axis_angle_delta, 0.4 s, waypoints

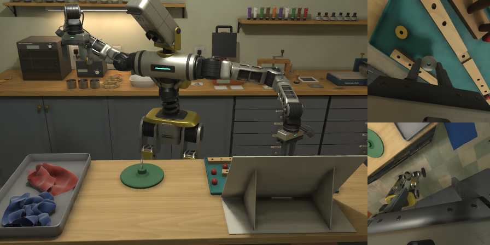R 251 -353 409, 0 0 -100, 0 -100 0, 110. L 241 597 67, 0 0 -100, 74 -67 0, 37. Base. Camera 1553 485 761, -88 -23 -40, -26 97 1

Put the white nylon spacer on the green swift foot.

right position: 0.0 0.0 0.0
left position: 3.7 -8.9 2.4; rotation: -0.91 0.40 -0.09 0.3; gripper: 2.7
base: 0.0 0.0 0.0
